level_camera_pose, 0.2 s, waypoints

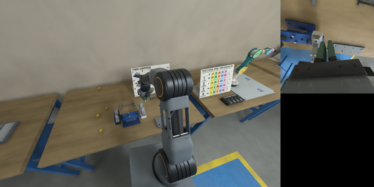R 35 577 506, 0 100 0, 81 0 58, 8. Base. Head -10 46. Camera 763, 0 72 69, 100 0 0
R509644376500600500581500558008 B500500500 E500500

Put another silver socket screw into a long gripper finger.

R500646373500600500579500561000 E501500
